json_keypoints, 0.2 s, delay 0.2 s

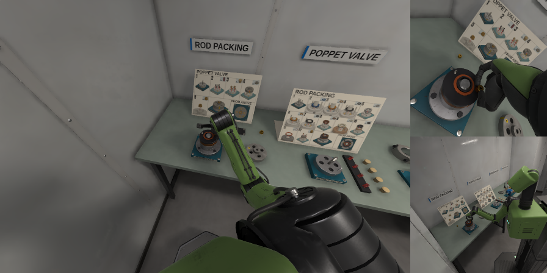R 523 -289 111, 0 0 -100, 85 -52 0, 1, tips 8 34 107, 26 56 108, 7 44 72, -10 41 64. Base. Head -26 49. Camera 119 -33 638, 60 -29 -75, -44 -90 0
{"arm": {"points": [522.5, -289.2, 231.2, 513.7, -283.9, 111.2, 531.4, -294.7, 111.3], "thumb": [8.5, 34.5, 107.2], "index": [25.6, 56.1, 108.3], "middle": [6.6, 44.5, 72.0], "ring": [-10.1, 41.2, 63.8]}, "base": [0.0, 0.0, 0.000], "head": [-0.451, 0.849]}

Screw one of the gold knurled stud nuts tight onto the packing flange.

{"arm": {"points": [524.0, -290.3, 230.3, 515.4, -284.9, 110.3, 532.4, -295.4, 110.3], "thumb": [18.4, 41.6, 102.4], "index": [21.6, 50.2, 104.4], "middle": [6.6, 44.5, 71.2], "ring": [-10.0, 41.2, 63.9]}}
